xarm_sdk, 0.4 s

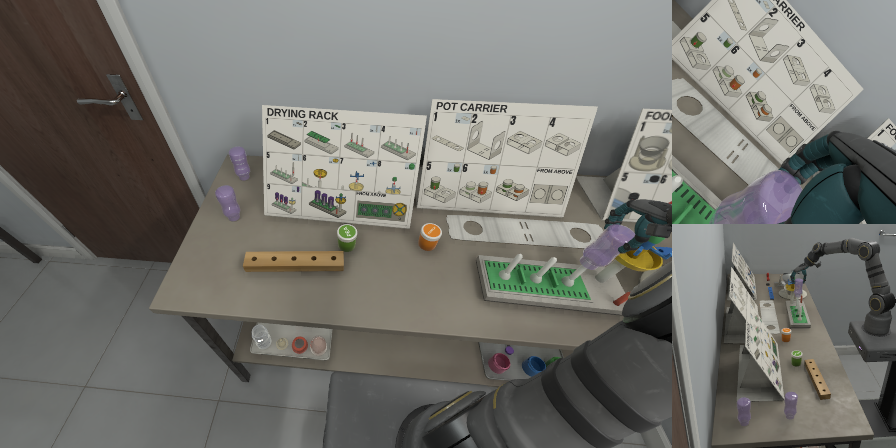R 427 -345 208, 0 0 -100, 100 -7 0, 40, tips 12 11 105, 18 64 105, 3 64 105. Base. Head 5 50. Camera 16 165 679, 64 6 -77, 9 -100 0
arm.set_servo_cartesian([427.1, -345.3, 207.6, 179.9, 0.1, 85.8])
arm.set_gripper_position(427)
arm.move_thumb(12.3, 11.3, 104.7)
arm.move_index(17.7, 64.2, 105.1)
arm.move_middle(3.4, 64.4, 105.2)
base.move(0.0, 0.0, 0.0)
head.move(5.0, 50.0)

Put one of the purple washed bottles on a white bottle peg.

arm.set_servo_cartesian([426.9, -345.4, 162.5, 179.9, 0.0, 85.9])
arm.set_gripper_position(273)
arm.move_thumb(13.7, 25.7, 102.7)
arm.move_index(17.8, 55.1, 104.0)
arm.move_middle(3.8, 58.6, 103.6)
head.move(5.0, 50.1)
